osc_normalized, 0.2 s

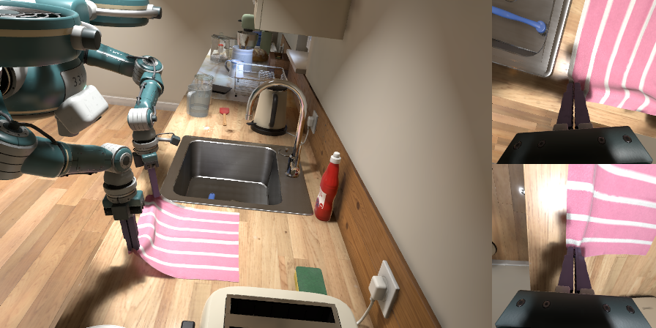R 324 -210 976, 15 0 -99, 99 7 15, 2. L 323 31 977, 17 2 -98, 39 -92 5, 2. Camera 535 -920 1576, 4 89 -45, 99 1 11

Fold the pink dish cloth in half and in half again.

[-0.103, 0.003, -0.108, 0.002, 0.107, -0.001, 0.90, -0.110, 0.002, -0.110, 0.003, 0.084, 0.000, 0.89]
